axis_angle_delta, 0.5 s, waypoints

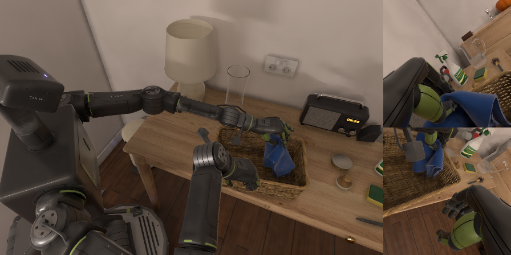R 511 -213 222, -1 -1 -100, 100 -5 -1, 30, tips 14 25 124, 21 69 125, 4 70 125, -13 70 122, -27 72 109. L 753 -129 196, 53 -36 -77, -64 42 -64, 3, tips 15 -29 123, 21 -47 125, 3 -46 125, -12 -47 121, -28 -88 110. Camera 263 -506 863, 23 64 -73, 93 -36 -3

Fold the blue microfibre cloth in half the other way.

right position: 0.0 0.1 0.0; gripper: 3.0; thumb: 0.0 0.0 0.0; index: 0.0 0.0 0.0; middle: 0.0 0.0 0.0; ring: 0.0 0.0 0.0; little: 0.0 0.0 0.0
left position: 1.1 -0.6 -1.7; rotation: -0.51 -0.86 -0.03 2.7; gripper: 0.0; thumb: 0.4 -3.6 -1.7; index: -0.3 2.2 -1.2; middle: 0.3 1.0 -0.7; ring: 0.0 -0.1 0.0; little: 0.0 -0.1 0.0
